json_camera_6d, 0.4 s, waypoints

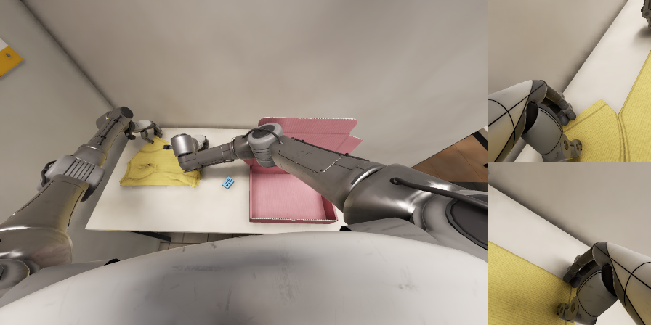R -231 -57 857, 0 51 86, 19 -84 50, 34, tips 14 25 134, 25 76 135, 6 76 135, -11 76 131. L -492 -134 903, -1 51 86, -51 74 -44, 33, tips 15 -27 133, 25 -76 135, 7 -75 135, -12 -74 131. Base. Camera 723, 0 -51 -86
{"right": {"position": [-0.231, -0.057, 0.857], "rotation": [-0.982, -0.163, 0.096, 0.189, -0.843, 0.503], "gripper": 0.034, "thumb": [0.014, 0.025, 0.134], "index": [0.025, 0.076, 0.135], "middle": [0.006, 0.076, 0.135], "ring": [-0.011, 0.076, 0.131]}, "left": {"position": [-0.492, -0.134, 0.903], "rotation": [0.860, 0.442, -0.254, -0.510, 0.740, -0.439], "gripper": 0.033, "thumb": [0.015, -0.027, 0.133], "index": [0.025, -0.076, 0.135], "middle": [0.007, -0.075, 0.135], "ring": [-0.012, -0.074, 0.131]}, "base": [0.000, 0.000, 0.000]}

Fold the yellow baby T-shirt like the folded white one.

{"right": {"position": [-0.231, -0.056, 0.859], "rotation": [-0.982, -0.165, 0.097, 0.191, -0.845, 0.500], "gripper": 0.000, "thumb": [0.018, 0.054, 0.126], "index": [0.024, 0.060, 0.131], "middle": [0.007, 0.067, 0.133], "ring": [-0.011, 0.070, 0.131]}, "left": {"position": [-0.492, -0.131, 0.905], "rotation": [0.860, 0.440, -0.258, -0.510, 0.737, -0.443], "gripper": 0.000, "thumb": [0.017, -0.051, 0.127], "index": [0.023, -0.060, 0.132], "middle": [0.007, -0.067, 0.133], "ring": [-0.012, -0.067, 0.131]}, "base": [0.000, 0.000, 0.000]}
